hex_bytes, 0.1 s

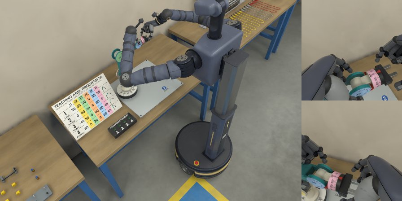R -128 986 1428, -41 82 -40, -69 1 73, 46, tips 15 5 124, 15 89 126, 6 44 75, -10 40 66, -22 39 60. L -198 974 1359, 29 91 28, 68 0 -73, 40, tips 15 -9 125, 16 -85 126, 6 -44 74, -10 -40 66, -21 -39 60. Base. Camera 2232, -7 77 64, 100 9 0

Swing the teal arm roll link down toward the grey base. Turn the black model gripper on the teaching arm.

802806820800800800A9280085A80080079A8008008008008008008008008008008017F481D800800800B5F8007A6800800866800800800800800800800800800800800800800
